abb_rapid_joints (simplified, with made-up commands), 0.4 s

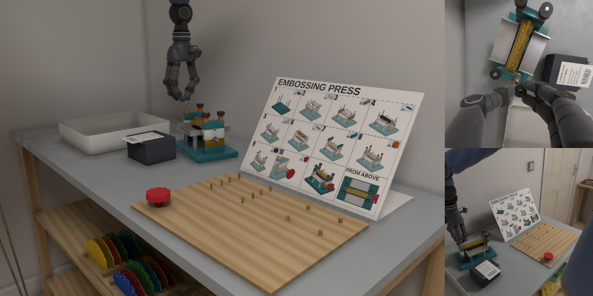R joints 90 4 -116 80 -64 4 -22, 778 120 187, 0 0 -100, -99 -15 0, 13, tips 0 -19 177, 15 18 178, -15 17 178. Torso joints 947. Base. Camera 107 -975 389, 58 76 -29, 79 -61 0
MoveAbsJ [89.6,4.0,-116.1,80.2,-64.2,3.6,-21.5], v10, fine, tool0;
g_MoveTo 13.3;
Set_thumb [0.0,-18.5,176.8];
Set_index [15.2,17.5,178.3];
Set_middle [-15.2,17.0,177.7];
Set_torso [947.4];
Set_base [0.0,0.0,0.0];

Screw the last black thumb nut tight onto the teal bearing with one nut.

MoveAbsJ [89.5,4.2,-116.1,80.5,-63.8,3.1,-21.7], v10, fine, tool0;
g_MoveTo 0.6;
Set_thumb [0.0,-11.7,174.4];
Set_index [15.2,12.2,176.6];
Set_middle [-15.2,12.8,176.2];
